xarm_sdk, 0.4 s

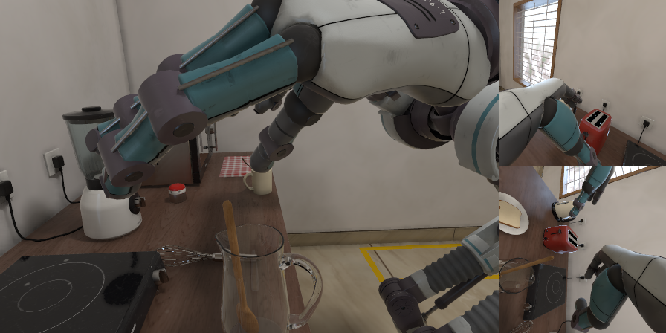R 638 289 406, 57 -40 -72, 63 77 8, 28, tips 24 25 134, 25 92 135, 9 54 93. L 655 542 411, 71 -28 -64, -56 -77 -29, 119, tips 21 14 152, 30 -130 154, 6 -130 154. Camera 628 753 467, 1 -95 -31, -100 1 -4
right.set_servo_cartesian([637.9, 288.7, 405.6, 174.0, 43.8, 136.5])
right.set_gripper_position(199)
right.move_thumb(23.8, 24.6, 133.6)
right.move_index(24.6, 91.6, 134.8)
right.move_middle(8.7, 54.1, 92.7)
left.set_servo_cartesian([654.6, 541.8, 411.0, -155.6, -45.1, -53.8])
left.set_gripper_position(850)
left.move_thumb(21.4, 13.5, 151.9)
left.move_index(29.9, -129.6, 153.6)
left.move_middle(5.8, -130.1, 154.5)

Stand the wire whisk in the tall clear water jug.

right.set_servo_cartesian([642.9, 258.8, 348.0, 174.6, 33.2, 120.6])
right.set_gripper_position(207)
right.move_thumb(23.7, 24.0, 133.9)
right.move_index(24.6, 91.9, 134.7)
right.move_middle(8.7, 54.0, 92.9)
left.set_servo_cartesian([654.8, 541.5, 411.1, -155.6, -45.1, -53.8])
left.move_index(30.0, -129.6, 153.6)
